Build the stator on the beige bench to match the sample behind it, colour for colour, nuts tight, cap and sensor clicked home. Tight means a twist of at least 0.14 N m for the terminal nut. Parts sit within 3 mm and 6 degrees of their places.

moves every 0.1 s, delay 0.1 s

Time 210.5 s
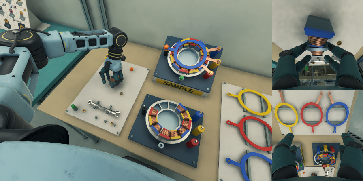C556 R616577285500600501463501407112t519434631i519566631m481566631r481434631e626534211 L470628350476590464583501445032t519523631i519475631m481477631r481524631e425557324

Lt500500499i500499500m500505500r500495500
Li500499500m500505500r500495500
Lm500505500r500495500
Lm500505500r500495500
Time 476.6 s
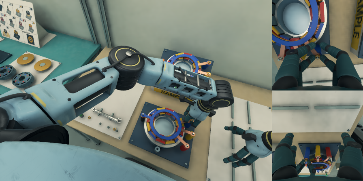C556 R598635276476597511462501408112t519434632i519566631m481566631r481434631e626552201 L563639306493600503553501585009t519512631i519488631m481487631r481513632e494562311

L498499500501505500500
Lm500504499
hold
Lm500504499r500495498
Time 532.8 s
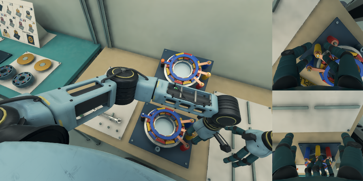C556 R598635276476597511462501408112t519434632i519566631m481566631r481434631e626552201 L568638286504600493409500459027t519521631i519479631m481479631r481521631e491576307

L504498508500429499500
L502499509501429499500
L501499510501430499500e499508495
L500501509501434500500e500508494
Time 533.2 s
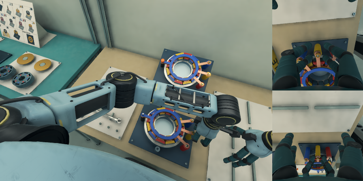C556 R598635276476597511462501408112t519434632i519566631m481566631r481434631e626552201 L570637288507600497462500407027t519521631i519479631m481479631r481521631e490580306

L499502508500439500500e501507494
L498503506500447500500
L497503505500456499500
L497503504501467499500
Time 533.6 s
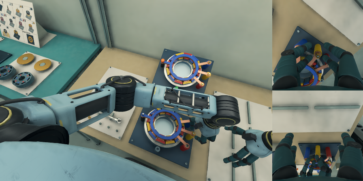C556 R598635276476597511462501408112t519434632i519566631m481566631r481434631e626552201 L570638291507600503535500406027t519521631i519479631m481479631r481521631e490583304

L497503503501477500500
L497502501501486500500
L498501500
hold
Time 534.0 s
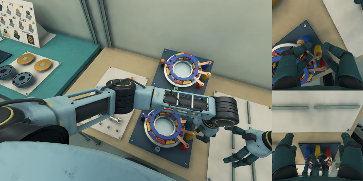C556 R598635276476597511462501408112t519434632i519566631m481566631r481434631e626552201 L569639293506600505557501418027t519521631i519479631m481479631r481521631e490584303

hold
hold
Lt500496500i500505500m500504500r500495500
hold
Lt500496500m500504500r500495500
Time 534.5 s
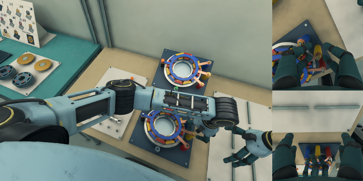C556 R598635276476597511462501408112t519434632i519566631m481566631r481434631e626552201 L569639293506600505558501419023t519520631i519480631m481480631r481519631e490584303

Lt500496500i500505500m500504500r500495500
Lt500496500i500505500m500504500r500496500
Lt500496500m500504500
Lt500498500i500503499m500503499r500496499
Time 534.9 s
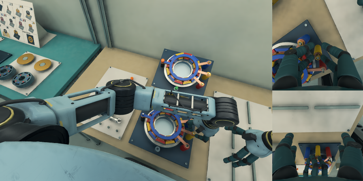C556 R598635276476597511462501408112t519434632i519566631m481566631r481434631e626552201 L569639293506600505558501419013t519515631i519486631m481485631r481514631e490584303

Lt500498499i500504498m500504498r500494498
Lt500496499i500506498m500506498r500492497
hold
hold
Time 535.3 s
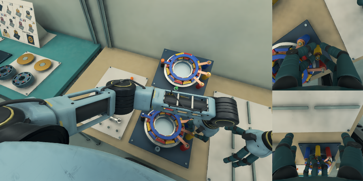C556 R598635276476597511462501408112t519434632i519566631m481566631r481434631e626552201 L569639293506600505558501419003t519510630i519492629m481487630r481513631e490584303

hold
Lt500503501i500495502m500500501r500499500
hold
Lm500500501
L498499499500501500500
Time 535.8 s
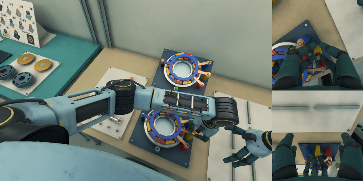C556 R598635276476597511462501408112t519434632i519566631m481566631r481434631e626552202 L569639293506600505558501419007t519512631i519489630m481487631r481514631e490584303

L499499499500505500500
L499499498500510500500
L500500497500517500500m500501500r500497499
L500500496500522500500
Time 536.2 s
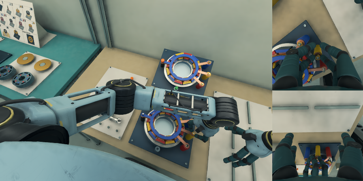C556 R598635276476597511462501408112t519434632i519566631m481566631r481434631e626552201 L569639292506600505551501414009t519513631i519488631m481487632r481514631e490584303

L500500496500525500500
L500500496500527500500r500496499
L500500496500527500500m500502499
L499500496499527500500e501493504
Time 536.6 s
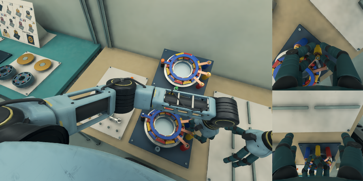C556 R598635276476597511462501408112t519434632i519566631m481566631r481434631e626552201 L570639291507600503526501403009t519513631i519488631m481486632r481514631e490583304

L499500496499527499500
L499500496499527499500m500503499r500496499
L498500496500528500500
L498500496500528500500
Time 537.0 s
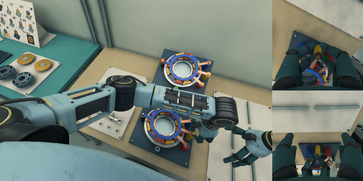C556 R598635276476597511462501408112t519434632i519566631m481566631r481434631e626552202 L570640290508600500500500400009t519513631i519488631m481487631r481514631e490582305

L498500496500528500500r500495499
L498500495500527500500
L497500496500527500500
L497500496500527500500
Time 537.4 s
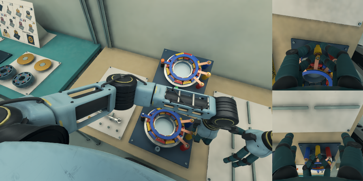C556 R598635276476597511462501408112t519434632i519566631m481566631r481434631e626552202 L570640288507600498467501406009t519513631i519488631m481487631r481514632e490580305

L497500496500527500500m500503499r500494498
L497500496500527500500
L496500496500527500500
L496500497500527499500e501494503
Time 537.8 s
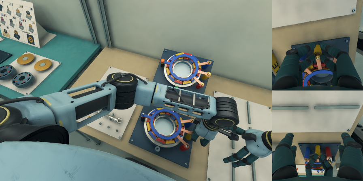C556 R598635276476597511462501408112t519434632i519566631m481566631r481434631e626552202 L570640287507600496444501417009t519513631i519488631m481487631r481513632e491580306

L496499497500528499500
L496499497500528500500r500494497
L496499497500528500500
L495499497499527500500
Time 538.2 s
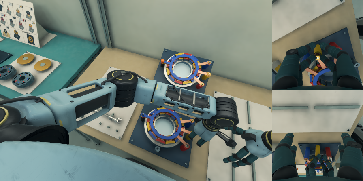C556 R598635276476597511462501408112t519434632i519566631m481566631r481434631e626552202 L569640286505600494420501440009t519513631i519488631m481487631r481513631e491578307

L495499498499527500500
L495499498500527500500
L495499498500527500500
L495499499500527500500m500504498r500493497
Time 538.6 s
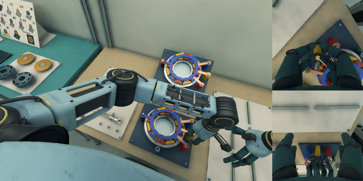C556 R598635276476597511462501408112t519434632i519566631m481566631r481434631e626552202 L568640285503600493406501466009t519513631i519488631m481487631r481513631e491577307

L495499499500528500500r500493498
L495499500500528500500
L495499500500527500500
L494499501500527500500
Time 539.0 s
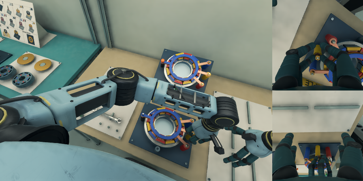C556 R598635276476597511462501408112t519434632i519566631m481566631r481434631e626552202 L566640285501600492400501495009t519513631i519488631m481487631r481513631e491576307

L494499500500527500500e502493502
L494499500500528500500
L495499500500528500500m500505499r500493498
L495499500500527500500
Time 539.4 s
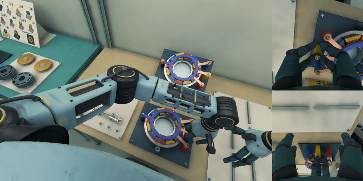C556 R598635276476597511462501408112t519434632i519566631m481566631r481434631e626552202 L565639285499600492403501524009t519513631i519488631m481487631r481513631e491575308

L495499501500527500500
L495499501500527500500r500493497
L495499501500527500500
L495499502500527500500
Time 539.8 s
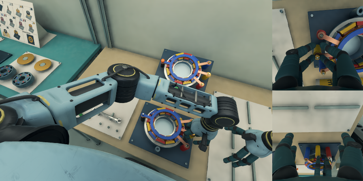C556 R598635276476597511462501408112t519434632i519566631m481566631r481434631e626552201 L563639285496600493414501551009t519513631i519488631m481487631r481512631e492574308

L496499502500528500500m500506498
L496499503500528500500
L496499503500528500500
L497499503500527500500
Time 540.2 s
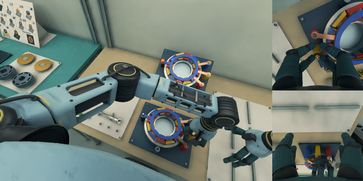C556 R598635276476597511462501408112t519434632i519566631m481566631r481434631e626552201 L562639286494600494430501572009t519513631i519488631m481487631r481513631e492573308

L497499502500527499500
L497499502501527499500
L497499503501527499500e502493501
L497500503500527500500m500506497e503493501
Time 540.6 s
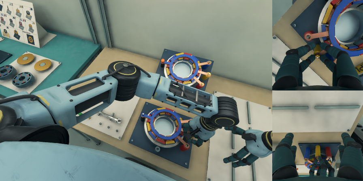C556 R598635276476597511462501408112t519434632i519566631m481566631r481434631e626552201 L561640287493600496458501591009t519513631i519488631m481487631r481513631e492572309

L497500503500527500500
L498501503500527500500m500507497
L498500504500527500500
L499500504500528500500
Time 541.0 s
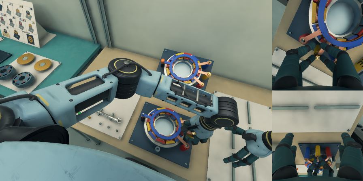C556 R598635276476597511462501408112t519434632i519566631m481566631r481434631e626552201 L561639288492600498486501599009t519513631i519488631m481487631r481513631e493570309

L499500504500528500500
L499500504500527500500
L499500504500527500500
L499500504501527500500
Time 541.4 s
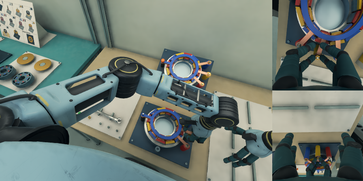C556 R598635276476597511462501408112t519434632i519566631m481566631r481434631e626552201 L561640290492600500515501599009t519513631i519488631m481487631r481513631e493569309

L500500504501527500500m500507498
L500499503500527500500
L500499503500527500500
L501499503500527500500m500507498e502494500
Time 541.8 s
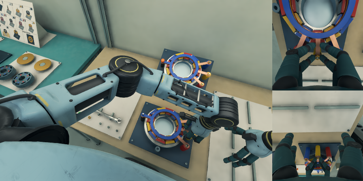C556 R598635276476597511462501408112t519434632i519566631m481566631r481434631e626552201 L561639291492600503543501590009t519513631i519488631m481487631r481512631e493568309

L501499503500527500500e502493500
L501499503500528500500
L501499503500528499500
L501499503500527499500
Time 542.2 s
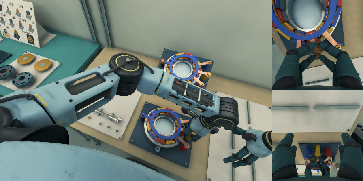C556 R598635276476597511462501408112t519434632i519566631m481566631r481434631e626552201 L562640292493600505568501573009t519513631i519488631m481487631r481512631e494566310

L502499503500527499500m500508498
L502499502500527500500
L502499502500527500500m500508497
L502498502500527500500
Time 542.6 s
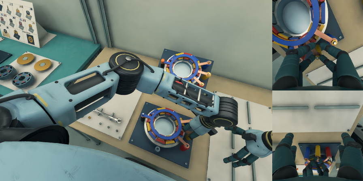C556 R598635276476597511462501408112t519434632i519566631m481566631r481434631e626552201 L563639293495600506586501550009t519513631i519488631m481487632r481512631e494565310

L502498501500527500500
L502498501501527499500r500494498
L502499500501522499500
L501499500500517499500
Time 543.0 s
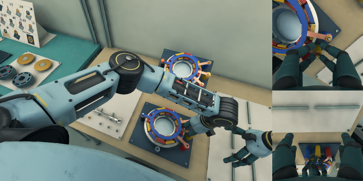C556 R598635276476597511462501408112t519434632i519566631m481566631r481434631e626552201 L564639294497600508597501524009t519513631i519488631m481487631r481513631e494565310

L500499500500510500500
hold
hold
hold
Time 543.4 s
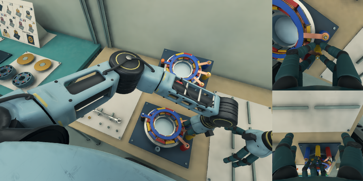C556 R598635276476597511462501408112t519434632i519566631m481566631r481434631e626552201 L564639294498600508599501515009t519513631i519488631m481487631r481513631e494565310

Lm500508496
hold
Lt500506500i500493500m500501497r500499498
L498498499500497500500t500508500i500491500m500497497r500503498
L498497499500495500500m500496498r500505498
L498497499500495500500t500504500m500495499r500505499
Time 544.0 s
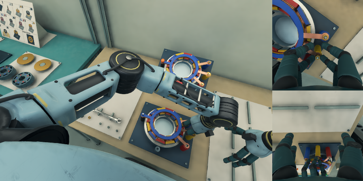C556 R598635276476597511462501408112t519434632i519566631m481566631r481434631e626552201 L564639294498600508598501518022t519519631i519481631m481485629r481515630e494565310

Lm500494501r500506501
Lm500495502
hold
hold
L498498499500496500500
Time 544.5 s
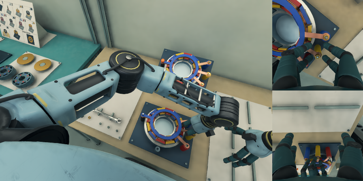C556 R598635276476597511462501408112t519434632i519566631m481566631r481434631e626552201 L564639294497600508598501520026t519521631i519479631m481479630r481520630e494565310

L497496499500490500500e501496500
L496495498500481500500
L495495497500472500500
L493497496500460500500
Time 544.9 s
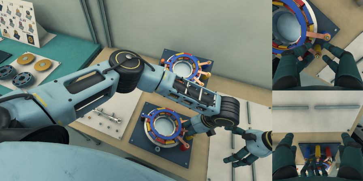C556 R598635276476597511462501408112t519434632i519566631m481566631r481434631e626552201 L564638294496600508595501532026t519521631i519479631m481479631r481521631e494564310

L492498495500450500500
L492499493500441500500
L493499492500434500500e499507498
L494500490500429500500e500507498
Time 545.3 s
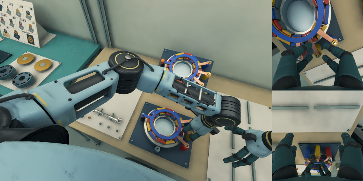C556 R598635276476597511462501408112t519434632i519566631m481566631r481434631e626552201 L562637292493600505565501576026t519521631i519479631m481479631r481521631e494566310

L496500490500427500500
L498499489500426500500
L500499489500426500500
L501499489500425500500
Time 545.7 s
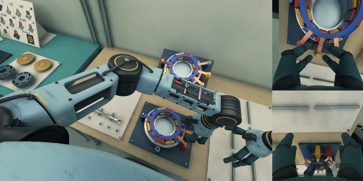C556 R598635276476597511462501408112t519434632i519566631m481566631r481434631e626552201 L561637289492600499493501600026t519521631i519479631m481479631r481521631e493568309

L504500490500425500500e499509496
L506500491500425500500
L508500493500426500500
L508500494500426500500
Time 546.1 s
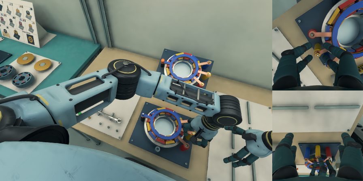C556 R598635276476597511462501408112t519434632i519566631m481566631r481434631e626552201 L563637286495600494430501571026t519521631i519479631m481479631r481521631e492571309

L509500496500426500500
L509500498500426500500e498509497
L509500501500426499500e498508498
L509500503500426499500e498508498
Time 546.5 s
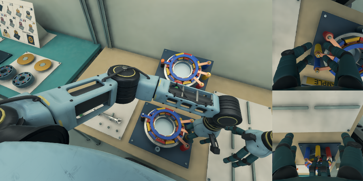C556 R598635276476597511462501408112t519434632i519566631m481566631r481434631e626553201 L567638285501600492400500490026t519521631i519479631m481479631r481521631e492575307

L508500505500425499500e498508497
L507500506500425499500
L505500507500425500500
L503499509500426500500
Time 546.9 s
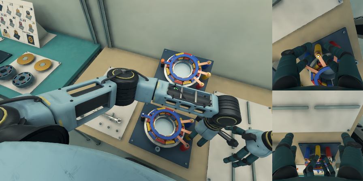C556 R598635276476597511462501408112t519434632i519566631m481566631r481434631e626552201 L570638287506600495438500422026t519521631i519479631m481479631r481521631e491578306

L501500510500427500500
L499501510501430499500e498509496
L497503509501435499500
L496503508501444500500
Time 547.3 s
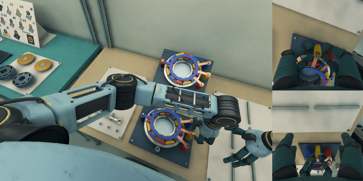C556 R598635276476597511462501408112t519434632i519566631m481566631r481434631e626553201 L570638290508600501511500401026t519521631i519479631m481479631r481521631e490581305

L495502506500454500500
L496502504501466500500
L496502502501476500500
L497502501501485500500
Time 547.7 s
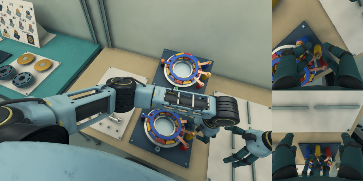C556 R598635276476597511462501408112t519434632i519566631m481566631r481434631e626552201 L569639292506600504553500415026t519521631i519479631m481479631r481521631e490583304

hold
hold
hold
hold
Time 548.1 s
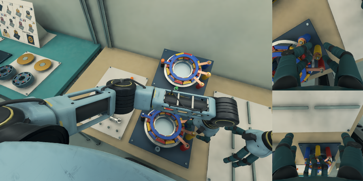C556 R598635276476597511462501408112t519434632i519566631m481566631r481434631e626552201 L569639293505600506564501423026t519521631i519479631m481479631r481521631e490584303

hold
Lt500496500i500505500m500504500r500496500
hold
Lt500496500
Lt500496500i500505500m500504500r500496500
Lt500496500i500504500m500504500r500496500
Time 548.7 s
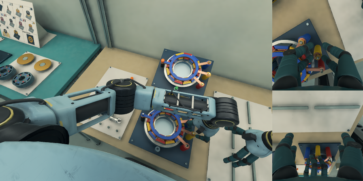C556 R598635276476597511462501408112t519434632i519566631m481566631r481434631e626552201 L569639293505600506564501423018t519517631i519483631m481482631r481517631e490584303

Lt500496500
Lt500499500m500501500r500499500
Lt500496499i500507498m500506498r500494498
hold
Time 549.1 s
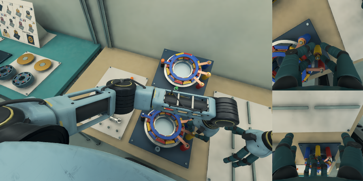C556 R598635276476597511462501408112t519434632i519566631m481566631r481434631e626552201 L569639293505600506564501423009t519513631i519488631m481486630r481514631e490584303

Lr500494498
Li500503499m500505499
Lt500502501i500495502m500500501r500499501
hold
Lm500501501
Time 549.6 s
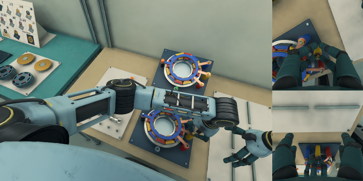C556 R598635276476597511462501408112t519434632i519566631m481566631r481434631e626552201 L569639293505600506564501423004t519511630i519491630m481487631r481514631e490584303

hold
Li500499500
Lr500498500
L499499499500503500500m500502500
L499499498500508500500
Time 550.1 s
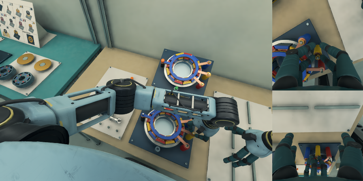C556 R598635276476597511462501408112t519434632i519566631m481566631r481434631e626552201 L569639293505600506564501423009t519512631i519487631m481487632r481514632e490584303

L500499498500514499500r500497499
L500499497500520499500m500502499
L500500496500524500500
L500500496500526500500e502493503
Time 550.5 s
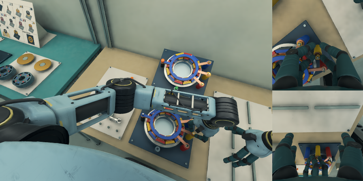C556 R598635276476597511462501408112t519434632i519566631m481566631r481434631e626552201 L570639292507600505549501413009t519512631i519487631m481487632r481514632e490583304

L500501496500527500500m500503498r500496498
L499501496500527500500
L499501495499527500500
L499500496499527500500
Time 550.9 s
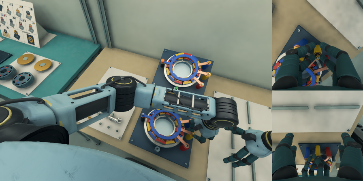C556 R598635276476597511462501408112t519434632i519566631m481566631r481434631e626552202 L570640291507600503521501402009t519512631i519487631m481487631r481513631e490582305

L499500496500527500500
L499500496500527499500m500503499
L498500495500527499500
L498500495500527500500
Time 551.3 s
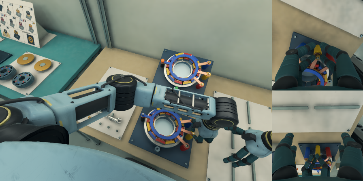C556 R598635276476597511462501408112t519434632i519566631m481566631r481434631e626552202 L570640289508600500492501400009t519512631i519487631m481487631r481513631e490581305

L497500495500528500500m500504499r500495498
L498499496500528500500
L497499496500528500500r500495499e502493503
L497499496500527500500
